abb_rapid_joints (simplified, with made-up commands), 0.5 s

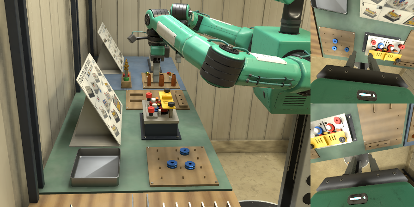R joints 101 47 -78 119 -73 103 -107, 467 -186 247, -1 0 -100, 3 -100 0, 38. L joints 104 34 -84 98 -78 102 -113, 576 136 257, 1 1 -100, 3 -100 -1, 38. Torso joints 605. Base. Camera 613 1374 633, -3 -93 -36, -100 2 3
T_ROB_R: MoveAbsJ [100.9,46.5,-78.1,119.0,-73.2,103.5,-106.7], v10, fine, tool0;
T_ROB_R: g_MoveTo 37.9;
T_ROB_L: MoveAbsJ [103.6,33.8,-84.4,97.6,-77.6,101.6,-112.8], v10, fine, tool0;
T_ROB_L: g_MoveTo 37.5;
Set_torso [605.1];
Set_base [0.0,0.0,0.0];

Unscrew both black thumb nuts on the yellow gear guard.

T_ROB_R: MoveAbsJ [96.6,34.4,-82.8,111.3,-81.0,97.8,-104.9], v300, fine, tool0;
T_ROB_L: MoveAbsJ [99.7,30.3,-86.6,108.9,-79.8,94.8,-97.9], v300, fine, tool0;
Set_base [0.2,-0.1,0.0];
